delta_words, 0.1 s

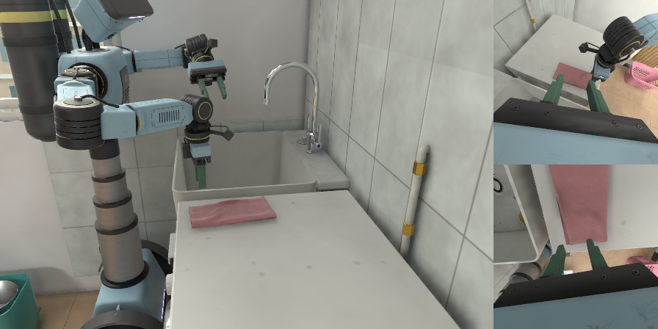R -135 469 975, 1 100 0, 28 0 -96, 41. L -97 266 1141, 30 60 -74, -94 3 -35, 44. Camera 1427, 0 40 92, 100 1 0

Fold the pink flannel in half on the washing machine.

R right 11 up 28 near 19 tipaway 0 open 18 L right 0
